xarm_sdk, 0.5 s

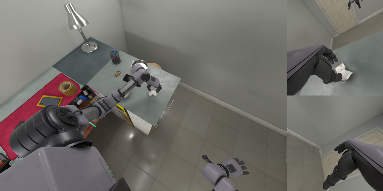R 535 -364 217, 26 -48 -84, 89 -21 40, 96, tips 15 -12 123, 26 105 124, 5 106 125, -16 106 122, -40 102 103. L 508 305 262, 3 -3 -100, -65 76 -4, 40, tips 15 -19 124, 23 -74 125, 5 -74 125, -11 -40 66, -27 -38 60. Base. Camera 199 48 967, 28 34 -90, 78 -63 0
right.set_servo_cartesian([534.8, -364.2, 217.4, 154.4, 22.2, 66.6])
right.set_gripper_position(850)
right.move_thumb(15.0, -12.0, 123.1)
right.move_index(25.9, 105.5, 124.4)
right.move_middle(5.0, 106.2, 125.3)
right.move_ring(-16.1, 106.2, 121.7)
right.move_little(-39.7, 102.0, 103.2)
left.set_servo_cartesian([508.2, 305.1, 261.8, -177.7, 0.1, -139.3])
left.set_gripper_position(350)
left.move_thumb(15.3, -19.4, 124.4)
left.move_index(22.9, -73.7, 125.0)
left.move_middle(5.0, -74.1, 125.1)
left.move_ring(-11.3, -40.0, 66.0)
left.move_little(-27.1, -37.7, 59.8)
base.move(0.0, 0.0, 0.0)

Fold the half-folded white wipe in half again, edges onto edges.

right.set_servo_cartesian([534.4, -364.3, 217.3, 154.5, 22.2, 66.6])
right.move_thumb(15.0, -11.9, 123.1)
right.move_index(25.9, 105.4, 124.4)
right.move_ring(-16.1, 106.2, 121.8)
left.set_servo_cartesian([509.6, 302.0, 248.4, -176.7, -0.1, -124.9])
left.set_gripper_position(240)
left.move_thumb(15.4, -27.5, 123.4)
left.move_index(22.7, -68.5, 125.0)
left.move_middle(5.0, -69.1, 125.1)
left.move_ring(-11.6, -40.0, 65.6)
left.move_little(-27.6, -37.4, 59.6)
base.move(-0.1, 0.0, 0.0)
